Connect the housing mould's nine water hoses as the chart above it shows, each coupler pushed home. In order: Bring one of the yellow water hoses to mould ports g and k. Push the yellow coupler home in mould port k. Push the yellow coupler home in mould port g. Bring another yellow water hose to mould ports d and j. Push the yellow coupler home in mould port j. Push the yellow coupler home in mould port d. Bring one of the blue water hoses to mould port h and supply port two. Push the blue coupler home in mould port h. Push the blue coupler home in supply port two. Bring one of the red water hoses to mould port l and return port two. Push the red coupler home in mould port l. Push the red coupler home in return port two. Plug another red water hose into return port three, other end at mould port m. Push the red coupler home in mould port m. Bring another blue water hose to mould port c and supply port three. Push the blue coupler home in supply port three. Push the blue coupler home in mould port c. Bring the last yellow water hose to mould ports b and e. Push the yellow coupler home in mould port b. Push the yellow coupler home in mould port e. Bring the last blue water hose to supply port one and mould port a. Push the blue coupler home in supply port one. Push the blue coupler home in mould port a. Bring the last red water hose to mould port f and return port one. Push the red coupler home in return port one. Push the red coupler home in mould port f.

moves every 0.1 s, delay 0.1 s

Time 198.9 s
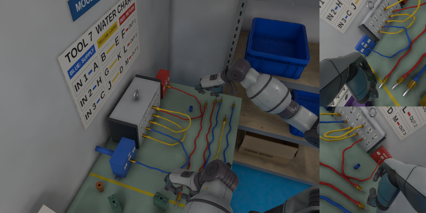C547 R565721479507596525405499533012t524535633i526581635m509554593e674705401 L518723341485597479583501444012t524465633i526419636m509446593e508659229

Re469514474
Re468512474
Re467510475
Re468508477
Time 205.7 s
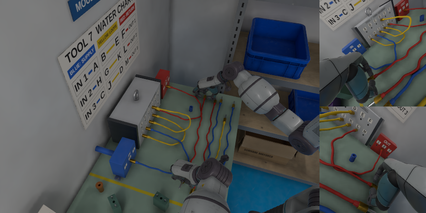C547 R564740490502600505407500536012t524535633i526581636m509555592e660709397 L524732360500600500583500444003t524460633i527428635m509444579e512667234

hold
hold
Rt500501500i500498500
Rt500505500i500495500
hold
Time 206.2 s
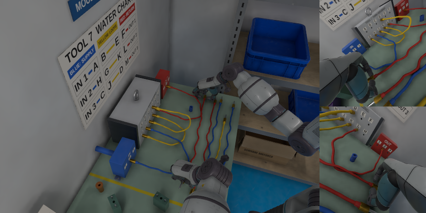C547 R564740490501600505407500536012t524535633i526581635m509555592e659709397 L524732360500600500583500444003t524460633i527428635m509444579e512667234

Ri500495500
Ri500495500
hold
Rt500499500i500499500
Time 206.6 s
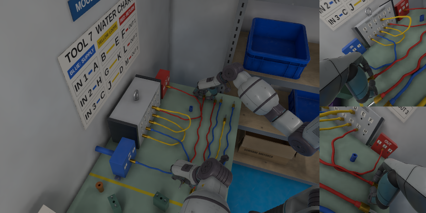C547 R564740490502600505407500536004t524540633i527575635m509555592e659709397 L524732360500600500583500444003t524460633i527428635m509444579e512667234

Rt500500499
Rt501503499i501498499m500500497
Rt501504498i501496498m500499496
hold
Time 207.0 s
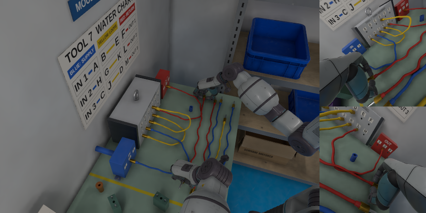C547 R564740490502600505407500536004t524540633i527574635m509555592e659709397 L524732360500600500583500444003t524460633i527428635m509444579e512667234

Rt500505499i500495499m500500496
Rm500500496
R500501500m500500496
Rt501505498i501495498m500500496
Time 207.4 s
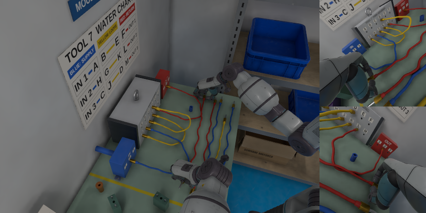C547 R564740490502600505407500536002t524541633i527572635m509554586e659709397 L524732360500600500583500444003t524460633i527428635m509444579e512667234

Rm500500496
Rm500500496
hold
R501502500m500501498
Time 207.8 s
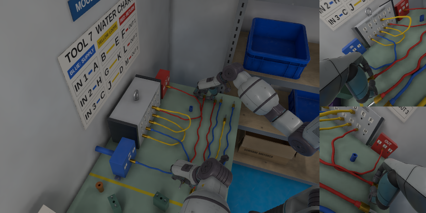C547 R564740490502600505407500536001t524541633i527572635m509554581e659709397 L524732360500600500583500444003t524460633i527428635m509444579e512667234

hold
hold
hold
hold
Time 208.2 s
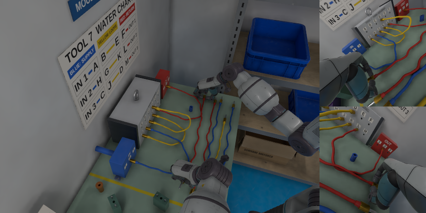C547 R564740490502600505407500536002t524541633i527572634m509555580e659709397 L524732360500600500583500444003t524460633i527428635m509444579e512667234

R500499500
R500495500
R500488500
R500483501
R500487501
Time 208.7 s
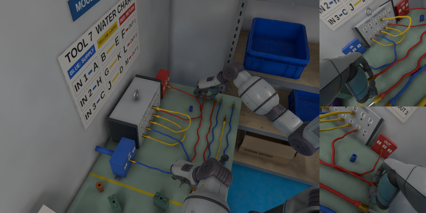C547 R564737490502600505407500536002t524541633i527572635m509555580e659709398 L524732360500600500583500444003t524460633i527428635m509444579e512667234

L500500500
hold
R500500500
hold
hold
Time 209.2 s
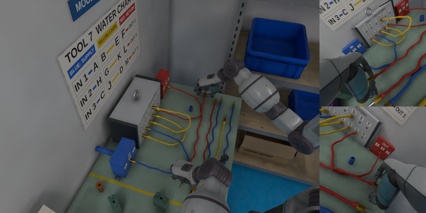C547 R564735490502600505407500536002t524541633i527572635m509555580e659709399 L524732360500600500583500444003t524460633i527428635m509444579e512667234

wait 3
R500490498500499500500t501507498i501494498 L500491501t502494498i501506496
R499480495501498500500t501511495i502490495 L500481502499499501500t503489496i502510494m500500501e492494508
R498469493501497500500t502514494i503487493 L500472504498499501500t503486495i503513493
R498466492501497499500e498498508 L501469505497499501500m500500499
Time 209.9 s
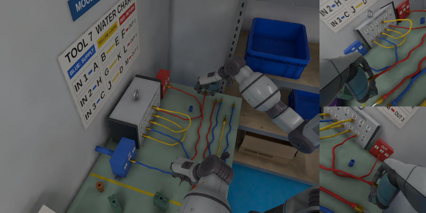C547 R564728488502600506406499534001t524542632i528572635m509555580e660708400 L524725361499600499583501445001t525458633i528429634m509444580e510665236

R496462492501497499500t502514494i502486493m500501499 L500467508497500502500t502487494i502513493m500500499
R495463492501496499500 L500467511496500502500
R493466492501494499500 L502468517496501502500t502487494e487493532
R491468492502492499500 L503466524496503503500e485491540
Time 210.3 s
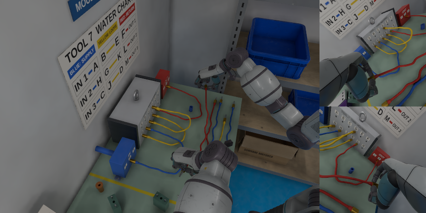C547 R562715485502600509404500529001t524542633i528571635m509556579e659707404 L524714364497600495583500445001t525458633i527429635m509444579e507663241

R488471492502490499500 L504466535495506504500e485490552
R485474492502488498500 L505467543494507505500e487489561
R484477492502486498500 L506469549493508505500e489486567
R484480492502485498500 L507471550494509505500e492484566
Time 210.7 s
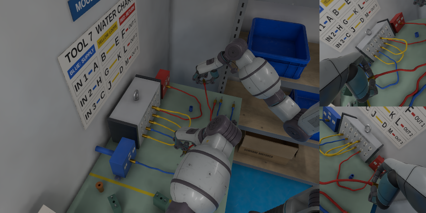C547 R557703482503599513401501515001t524542633i528571635m509556579e657704412 L526700378490599489579501438001t525458633i527429635m509444579e501660261

R485483494503485499500 L506475550494509505500e495483562
R485486495503485499500 L505477550494509505500e498481559
R485492500504484499500 L503482551495509506500e501480556
R485501506506483498500 L502490552496509506500e504482552
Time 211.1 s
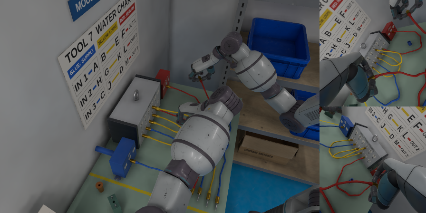C547 R551697480502598519400503494001t523542633i528571635m509556579e655700421 L527690398481597482570500429001t525458633i527429635m509444579e498653286

R486511512507482498500 L501499550496508505500e507487547
R487515517507482499500 L500503549496507505500e510489543
R488519518508482499500 L499505548497507505500e512490540
R488519518508482499500 L499506548498507505500e513490538
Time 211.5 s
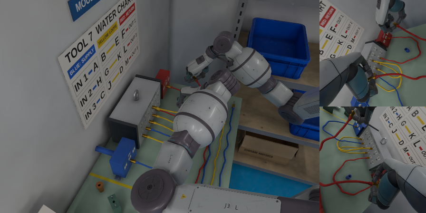C547 R544702486498595530406509467001t523542633i528571635m509556579e654695430 L527690421471593477561499421000t526457633i527429635m509444579e502645311

R487519516507482498500 L498507545498507504500e512491534
R486518515506483498500 L498509540499506504500e512494529
R484517513505483498500t504514494 L497510534500505503500e512497523
R483515511504484497500 L497511528500504502500e511499518
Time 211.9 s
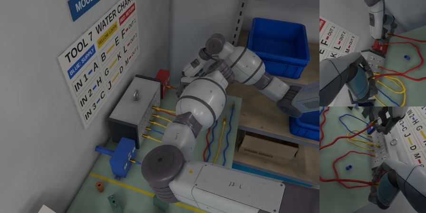C547 R539709492494593537416515448001t523542633i528571635m509556579e653691435 L526692436465590476555499417000t526457633i527429635m509444579e506642322

R481514510503484497500 L497511524500503501500e510500515
R481516509502485496500 L498513522501503501500e509502513
R481516509502485496500 L498513521501503501500e509502512
R480515509502484496500 L499513522501503501500
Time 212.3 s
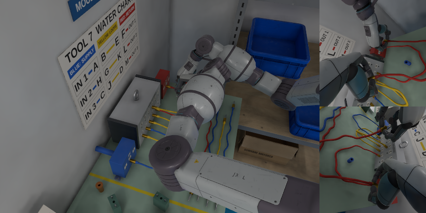C547 R531715496490592539430521432001t524542633i528571635m509556579e646687442 L525697446462589477552499414000t525457633i527429635m509444579e511642330

R483514510500485496500 L499513521
R487513510499486495500 L499515519500502501500t501488495i503514492
R492509508497488493500 L499515517
R495505505496490492500 L501514516501502500500
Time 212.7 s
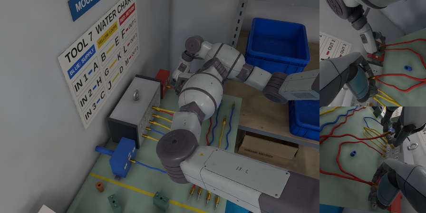C547 R525721500489593536450526417001t524542633i528571635m509556579e633680448 L524703455460589477549499413000t525457633i528429635m509444579e517643337

R498504504495491492500 L500514514
R499504504495492492500 L500514513
R499503504496493493500 L499512511501501500500
R499502503497495494500 L499509509e508507503
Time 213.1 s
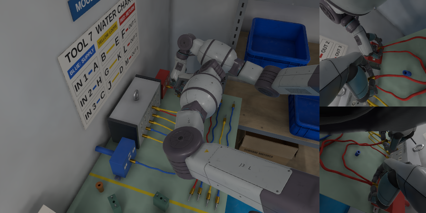C547 R524723502494595529461525411001t524542633i528571635m509556579e627676451 L524708460460589478548500412000t525457633i528429635m509444579e520645340

L499505505e505507501
hold
R501500500
R500499501500500500500
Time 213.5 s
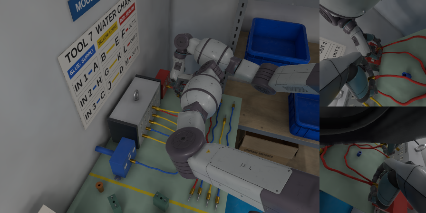C547 R524724502497596527465525410001t524542633i528571635m509556579e622673453 L524710462460589478547500412000t525457633i528429635m509444579e522647341

L500500500
hold
hold
hold
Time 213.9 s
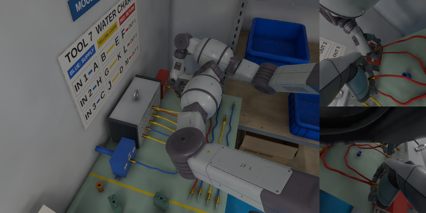C547 R524724502497596527465525409001t524542633i528571635m509556579e622673453 L524710462460589479547500412000t525457633i528429635m509444579e522647341

R500501499 L500500500
Rt504514494
R500501500
hold
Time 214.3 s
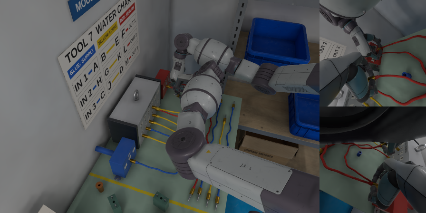C547 R524724502497596527465525410001t525542633i528571635m509556579e622673453 L524710462460589479547500412000t525457633i528429635m509444579e522647341

hold
hold
R501501504497500499500 L500499500
R501503509494500498500 L500497500
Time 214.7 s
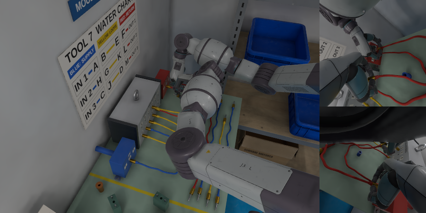C547 R524724502497596527465525409001t525542633i528571635m509556579e622673453 L524710462460589479547500412000t525457633i528429635m509444579e522647341

R501504512491500498500 L500496500
R500505512491500498500 L500496500
R501505511491500498500 L500496500
R501504510492500498500 L501496500
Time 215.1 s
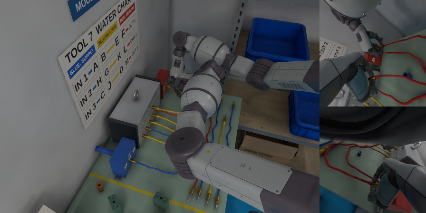C547 R525726506500599515466514407001t525542633i528571635m509556579e615669454 L524709462460589479547500412000t525457633i528429635m509444579e522647340

R501506509492500498500 L501497500
R500507507493501498500 L500498501
R500507506493501498500 L498498501
R500505504495500498500 L498498501
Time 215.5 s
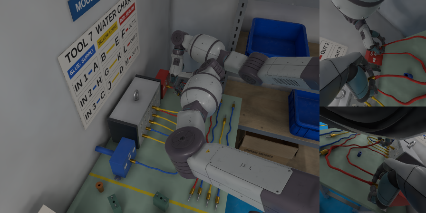C547 R525728509502600504466504406001t525542633i528571635m509556579e606662456 L524707462460589479547500412000t525457633i528429635m509444579e522646341

R500503503
R500501501499500499500
hold
hold
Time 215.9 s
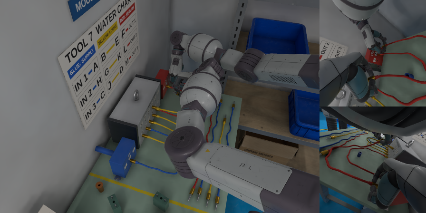C547 R525730510504600499466501406001t525542633i528571635m509556579e601657457 L523707462460589479547500412000t525457633i528429635m509444579e522646341

hold
hold
R499501499501500500500
R498501499
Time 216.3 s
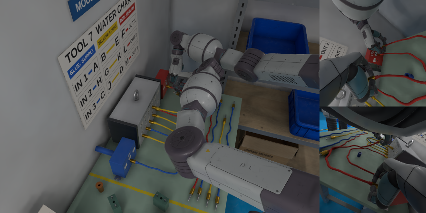C547 R525729510504600500466501406001t525542633i528571635m509556579e600657457 L523707462460589479547500412000t525457633i528429635m509444579e522646341

R498501500501500500500
R498500501
R497500500
R496500500
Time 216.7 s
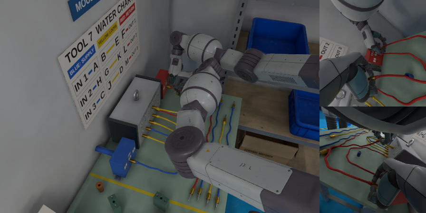C547 R524730510504600501466502406001t525542633i528571635m509556579e600657457 L523707462460589479547500412000t525457633i528429635m509444579e522646341

R495499501
R495499502
Rt504513495i502486492
hold
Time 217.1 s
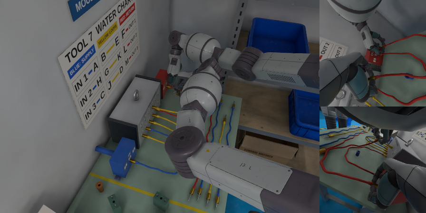C547 R522730510504600501466502406001t525542633i528571635m509556579e597655457 L523707462460589479547500412000t525457633i528429635m509444579e522646341

hold
hold
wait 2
R497500500500500503500i500485491
R494501500501500507500
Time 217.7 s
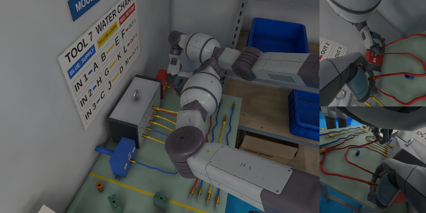C547 R522730510504600501466502406001t526542633i530571635m509556579e597655457 L523707462460589479547500412000t525457633i528429635m509444579e522646341

R493501500501500509500
R493501500501500509500i503487492
hold
hold
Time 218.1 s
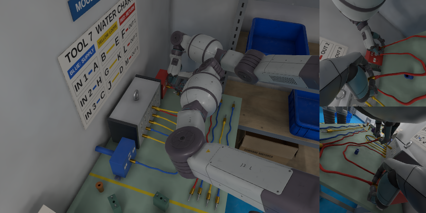C547 R521730510494600502466499406001t526542633i527571635m509556579e601659456 L524707462460589479547500412000t525457633i528429635m509444579e522646341

R495501500
hold
hold
R496501500t500507497i500493496
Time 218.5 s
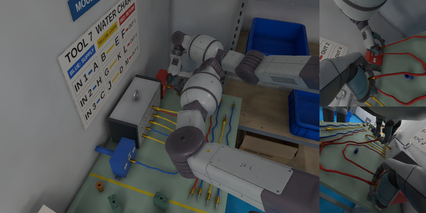C547 R520730510492600502466499406001t528541634i529571635m509556579e601659456 L523707462460589479547500412000t525457633i528429635m509444579e522646341

R497500499t499500500i500499500
R498500499501499499500t500499500i500501500 Lt502488496i502515491
R500500498
R505501496502498498500t500500499i500502500
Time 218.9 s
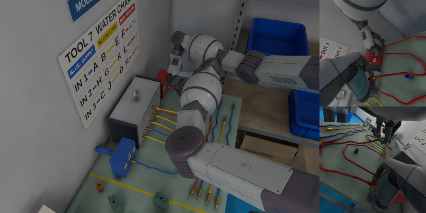C547 R520730510492600502467499406004t527539634i528571635m509556579e602660456 L523707462460589479547500412000t525458633i529429635m509444579e522646341

R509501494503497497500t500500499i500503500
R512501494503496495500t500496500i500507501m500500501
R510501495502496496500t497503499i498501500m500498514
R506500498501497497500t497507498i499496499m500498512
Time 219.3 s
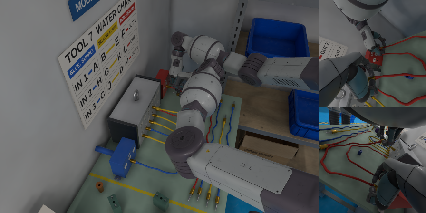C547 R524730508497600505472504404007t527537634i528574635m509555582e606663456 L523707462460589479547500412001t525458634i530429635m509444579e522646341

R502501500t498508498i500494499m500499506
R500501501500499500500t499500500i500501501m500501504
R498500501t500498501i500502501 Lt503487494i500514490
R495500502499499503500t500502500i500498500m500500502
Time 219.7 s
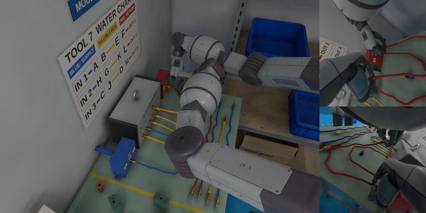C547 R525730508497600505473505404000t524543632i527571634m509554591e606662456 L523707462460589479547500412001t525458634i530429635m509444579e522646341

R491500503498498505500t501507497i501494497m500500496
R489500503497497506500t501510496i501492496
R487499503498496507500t501510496i502491496m500500496
R486499504498497507500m500500496
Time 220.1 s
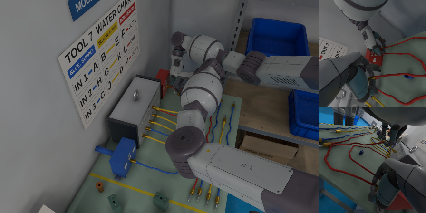C547 R522730509491600502476500403000t525542633i527571634m509554588e603660456 L524707462460589479547500412000t525458634i530429635m509444579e522646341

R487501504499497506500i501491496m500500496
R484501505m500500496
R482502506500500502500m500500496
hold
